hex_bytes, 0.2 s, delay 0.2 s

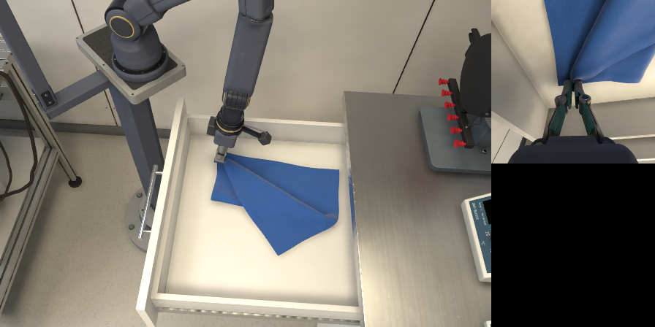R -45 927 643, -17 98 1, -17 -2 -98, 4. Camera 1725, 2 83 55, 100 -2 0

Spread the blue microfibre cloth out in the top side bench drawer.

800800800800800800C02
